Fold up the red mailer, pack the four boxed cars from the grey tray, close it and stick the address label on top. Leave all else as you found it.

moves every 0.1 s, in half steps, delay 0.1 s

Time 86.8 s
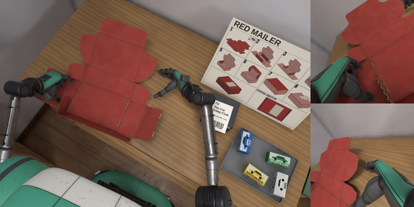C570 R505722353417556504518521596096t515486622i521604624m504607625r488607621l472604602e547700244 L410736349515599493461500408057t515503625i515404625m506456574r490460566l479461560e378710252

R453456488i500503499l500498501
R463436466t500500501i500503499e528500480 Li500508501
R461434454
R459440449
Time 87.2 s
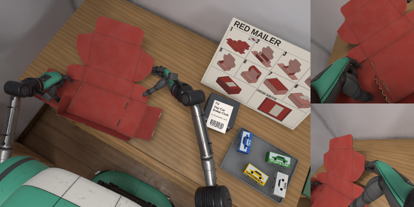C570 R497711347418556505520520596096t515487623i521607623m504606625r488607621l472603603e551700241 L410736349515599493461500408057t515503625i515404625m506456574r490460566l479461560e378710252

R457448442497498501500
R460458435i501499500
R462466429
R464476423i501498501
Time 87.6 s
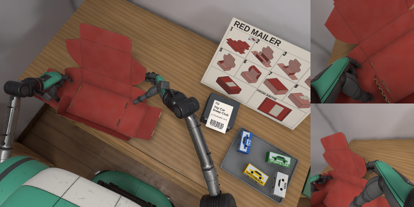C570 R489702333417556505520521596096t515488623i521607623m504606625r488607621l472603603e554703234 L410736349515599493461500408057t515503625i515405625m506456574r490460566l479461560e378710252

R464484417i501497501 Lt495481500
R467494427i501494502 L498534499
R469502444i501493502
R479506471i501492503 Lt496480501i498507501
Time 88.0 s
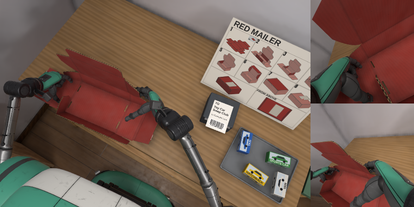C570 R483699318417556505520521596096t515488623i521604624m504607625r488607621l472603603e555706226 L410736349516599493461500408052t512500624i516408626m506456574r490460566l479461560e378710252

R488506492i500492503 Lt498484501
R497504503i500493502 Lt499485501i498504501
Li498503500
hold
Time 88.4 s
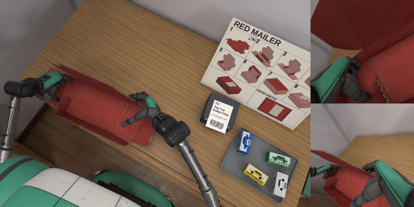C570 R482700316417556504519521596096t515488623i521597626m504606625r488607621l472603603e555707224 L410736349515599493460500408052t512500625i516408626m506456574r490460566l479461560e378710252

Ri500499500 Lt500486501i498502500
Ri500500499 Lt501486501i498501500
Lt501487501
Ri500499501 Li497500499
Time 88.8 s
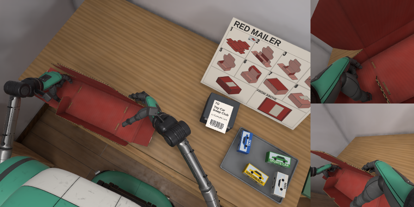C570 R482700316417556504519521596096t515488623i521598626m504606625r488607621l472603603e555707225 L410736349515599493460500408052t513500625i516408626m506456574r490460566l479461560e378710252

Ri499497502 Lt502488501
Ri499496501 Li497499499
Ri499498500 Lt502489501
Ri500502499 Lt503489501i498499500
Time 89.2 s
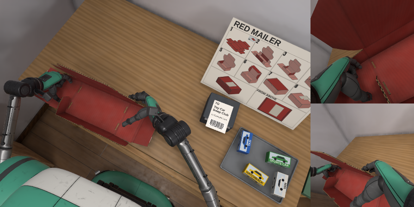C570 R482700316417556504519521596096t515488623i521596627m504606625r488607621l472603603e555707225 L410736349515599493460499408053t513500625i515407625m506456574r490460566l479461560e378710252

Ri500503499 Lt503490501i499498500
Ri500503499
Lt503491501
R502500518i499500500 Li498497500
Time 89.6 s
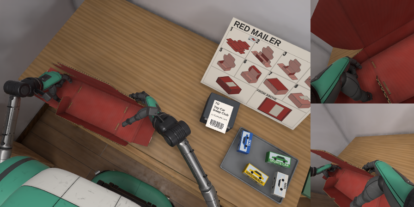C570 R482700316417556504519521596096t515488623i521600625m504606625r488607621l472603603e555707225 L410736349515599493460500408053t514500625i515407626m506456574r490460566l479461560e377710252

R509498535i500498501 Lt503492501
R516498555 Li498496499
R524500570
R529508578i500503499 Lt503493501i500497499
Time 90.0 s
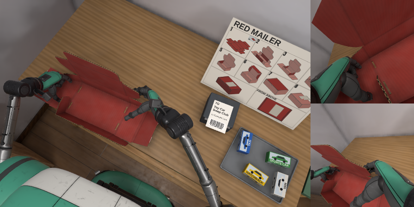C570 R485699325417556504519521596096t515488623i521599626m504606625r488607621l472603603e555705230 L410736349515599493460499408054t515500625i514405625m506456574r490460566l479461560e377710252

R531518579i500506498
R532528575i500507498 Lt503493501
R534534572 Lt503494501
R538542567
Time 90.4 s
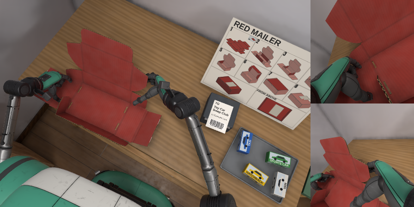C570 R492704339417556504518521596096t515488623i521606624m504606625r488607621l472603603e552701238 L410736349515599493460499408054t515500625i514405625m506456574r490460566l479461560e377710252

R537550562t500498499i500501499m500502499r500502499l500503499
R555548537501504492500t500492496i500508496m500507496r500507496l500508495 Lt502495501i500498500
R575540499500506481500t500488494i500510494m500512493r500512493l500513491e535492479
R558538457500506470500t501484490i500517489m500512492r500514491l499515487
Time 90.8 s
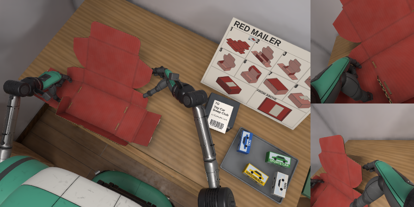C570 R504712346420560505521520596096t515481620i521609623m504613621r488613618l472610598e554699239 L410736349515599493460500408054t515501625i514405626m506456574r490460566l479461560e377710252

R511544427499506466500t498483487i500521484m500516488r500514490l498514486 Lt502495501i500497499
R475546421499506468500l498509490 Li501497499
R471536432499504474500t500494493m500509493r500508493 Lt502496501
R481522459498502482500
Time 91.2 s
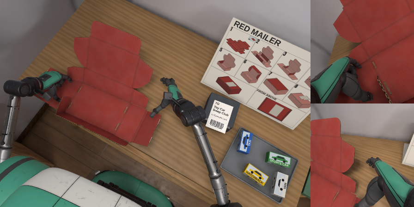C570 R504720331435576508529514595096t514465607i521629608m504629609r488628607l470624584e559703227 L410736349515599493460499408054t515500625i515405625m506456574r490460566l479461560e377710252

Rl500501499 Lt502497500
hold
hold
R497502503 Lt502497501
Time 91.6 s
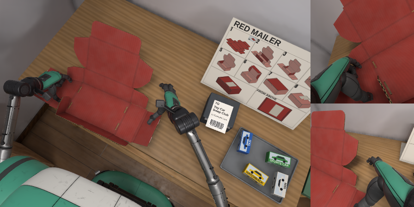C570 R503722329438578508530514595096t515464606i521630607m504630608r488631605l469625583e560703226 L410736349515599493460500408055t516501624i515405625m506456574r490460566l479461560e378710252

R496504499 L503534497
R492512487500504500500 L503536497t501498501
R483522477500508500500 L502538494
R465532475498508499500 L502540494
R447534487498508499500 Li501496500
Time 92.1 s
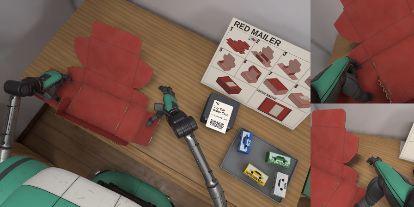C570 R501724325438578511533513594096t515464606i521630607m504630608r488631605l469625583e558706222 L410736349515599493460499408055t515501625i515405625m506456574r490460566l479461560e378710252

R432530512
R429520521499502502500
R444504501496506505500
R461490473495512509500 Lt501498500
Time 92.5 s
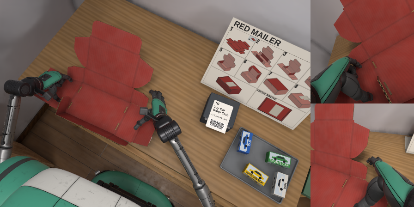C570 R488729326438577512535514592096t515464606i521630607m504630608r488631605l469625583e550710225 L410736349515599493460499408056t515502625i516404626m506456574r490460566l479461560e378710252

R465480460493516513500
R462476465491518514500e483516483 Li500498499
R454474475489520517500i500499501
R448474484489520519500i500498502 Li500499499
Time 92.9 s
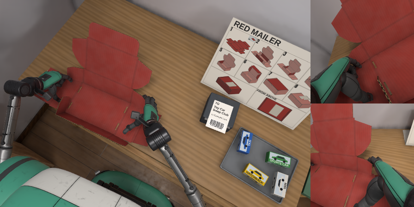C570 R480724318432571517546524586096t515464606i521632606m504630608r488631605l469625583e546713221 L410736349515599493460499408056t515502624i515404625m506456574r490460566l479461560e378710252

R445476493489520519500i500497502 Li500499500
R447480500489520517500e467504520
R453486507492516512500i501497502e485496529
R467490509495510509500i501497502e489494524 Li499500500
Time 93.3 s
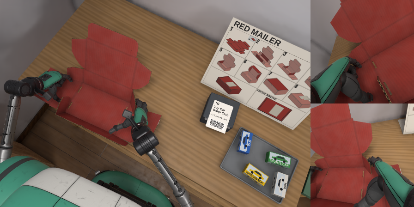C570 R471719316427564522553534577096t515464606i521631606m504630608r488631605l469625583e540714225 L410736349515599493460499408056t515502624i515404625m506456574r490460566l479461560e378710252

R480496508i501497502
hold
hold
Li500501500
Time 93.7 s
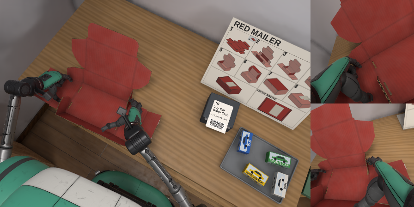C570 R468718317426563523554537575096t515464606i521630607m504630608r488631605l469625583e538714226 L410736349515599493460500408057t515502624i515404625m506456574r490460566l479461560e378710252

hold
R498492512 Lt501497501
R497478520 Lt501496502i500501501
R491474526501498498500
R484480526 Lt502496501i500501501
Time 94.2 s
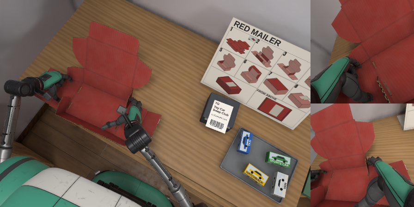C570 R468715319426563523554537576096t515464606i521629607m504630608r488631605l469625583e537713229 L410736349515599493460499408056t515502625i515404625m506456574r490460566l479461560e378710252

R483492517
R489506507
R490518492505500498500 Li500501500
R487524478513500494500
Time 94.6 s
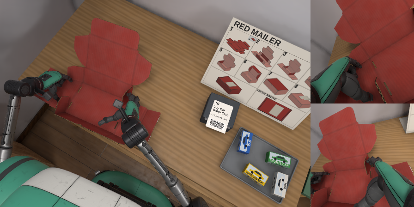C570 R466714321426563523554536576096t515464606i521629607m504630608r488631605l469625583e536713230 L410736349515599493460500408056t515502625i515404626m506456574r490460566l479461560e378710252

R483526471518500492500
R482526474520500492500
R482526479520500492500i501500501 Li500502500
R485528482520500492500i500500501e511508468
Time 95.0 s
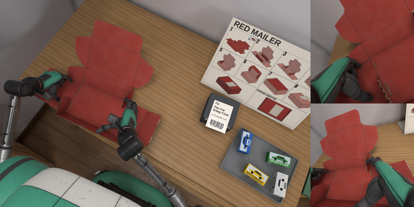C570 R463719315429564531556523580096t515464606i521629607m504630608r488631605l469625583e537716222 L410736349515599493460500408056t515502625i515404626m506456574r490460566l479461560e378710252

R487530483520500492500
R492532482520500492500 Li500502500
R492526487513498494500i500499500
hold
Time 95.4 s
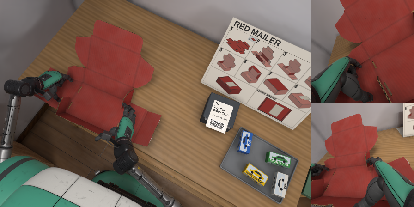C570 R462724311433562540557508582096t515464606i521630608m504630608r488631605l469625583e539718215 L410736350515599493460499408056t515502625i515404625m506456574r490460566l479461560e377710252

R497506503501500498500
Li500503500
hold
R500500506497500501500 Lt501496500
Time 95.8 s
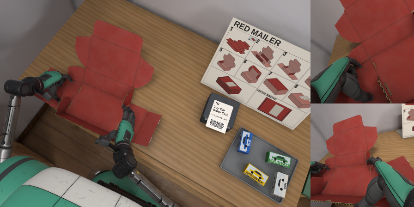C570 R461725310434562541557506582096t515464606i521629607m504630608r488631605l469625583e539718215 L410736350515599493460499408057t515502625i515404625m506456574r490460566l479461560e377710253

R503496510490500503500 Li500503501
R508492513482500502500i500500499
R513486517473500503500 Li500504501
R517482523466498505500i500501499 Li500504501
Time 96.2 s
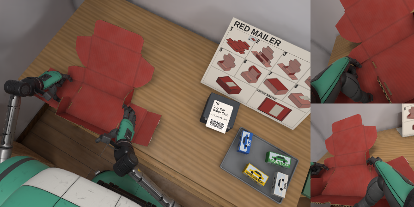C570 R463724311433564536557514581096t515464606i521629607m504630608r488631605l469625583e539717218 L410736349515599493460500408057t515502624i515404625m506456574r490460566l479461560e378710252

R518476532464496504500
R517476540466496505500e493476566 Lt501495501
R518474545467496503500 Li500505501
R519474543471496503500i500500501 Lt501495502
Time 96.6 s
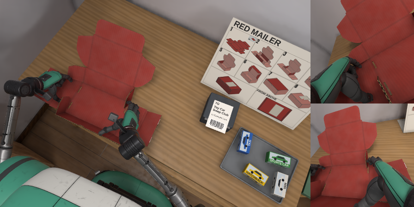C570 R466719316429568520555534576096t515464606i521630606m504630608r488631605l469625583e537713231 L410736349515599493460500408057t515502624i515404625m506456574r490460566l479461560e378710252

R513470534481496500500
R509472529491498497500e508472543
R503476527e516470538
R500484523i501500500e515476529 Lt501494501
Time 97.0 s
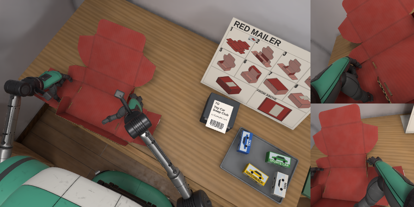C570 R470712323429570510553543573096t515464606i520630607m504630608r488631605l469625583e538707240 L410736350515599493460500408056t515502625i515405625m506456574r490460566l479461560e378710252

R493492519
R489498513
R490502509
hold
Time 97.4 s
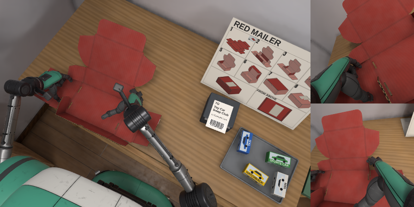C570 R469711325430570510553543573096t515464606i521630607m503631608r488631605l469625583e538705243 L410736350515599493460500408056t515502625i515405625m506456574r490460566l479461560e378710252

Rm501500500 Lt501494500
hold
hold
R498500512492500504500 Li500505501
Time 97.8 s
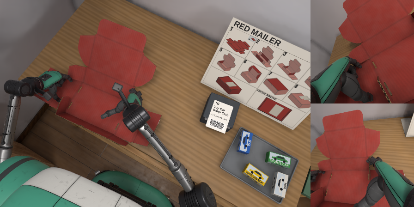C570 R469711325430570510553543573096t515464606i521630607m504631608r488631605l469625583e537705243 L410736350515599493460500408057t515502624i515404625m506456574r490460566l479461560e378710252

R498496523482498508500e496480524 Lt501494501
R497498520482498508500e504478525
R494506506492500504500m501499500e513486511
R491514490505500498500e516502491
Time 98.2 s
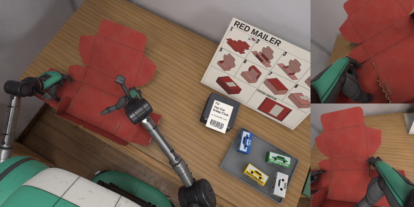C570 R468710327426568504551552569096t515464606i521630607m504631608r488631605l469625583e538702246 L410736350515599494460500408057t515503624i515405625m506456574r490460566l479461560e378710252

R487514483515500495500e516512480
R485516478519500494500i498499500m501499501 Lt501493502
R485516476519502494500
R483518475520502497500
